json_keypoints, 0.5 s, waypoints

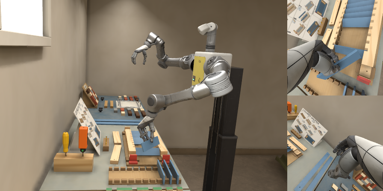R 503 -322 1366, 0 0 -100, 98 21 0, 62, tips 12 12 134, 25 90 136, 6 89 136, -11 90 131. L 505 373 975, -26 26 -93, -69 62 36, 3, tips 17 -40 134, 26 -60 135, 7 -60 135, -11 -47 60. Base. Camera 748 1664 1475, -14 -97 -18, -99 14 6
{"right": {"points": [503.0, -322.4, 1486.0, 463.2, -330.4, 1365.9, 542.9, -313.5, 1366.0], "thumb": [12.2, 11.8, 134.0], "index": [24.9, 89.7, 135.7], "middle": [6.4, 89.3, 135.7], "ring": [-11.2, 90.2, 131.3]}, "left": {"points": [535.7, 342.1, 1086.6, 496.7, 380.2, 979.1, 512.9, 365.7, 970.6], "thumb": [16.9, -40.2, 134.0], "index": [25.9, -59.7, 135.3], "middle": [6.6, -59.6, 135.3], "ring": [-10.7, -47.1, 59.9]}, "base": [0.0, 0.0, 0.000]}

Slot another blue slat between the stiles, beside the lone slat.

{"right": {"points": [502.8, -323.3, 1485.8, 462.9, -331.2, 1365.7, 542.9, -314.3, 1365.9], "thumb": [11.9, 11.9, 134.0], "index": [24.9, 89.6, 135.7], "ring": [-11.2, 90.1, 131.2]}, "left": {"points": [528.5, 186.5, 1070.1, 502.1, 261.4, 979.6, 507.2, 246.1, 967.8], "thumb": [16.9, -53.2, 130.0], "index": [24.2, -53.1, 133.2], "middle": [6.0, -54.4, 132.7], "ring": [-10.7, -46.4, 60.1]}}
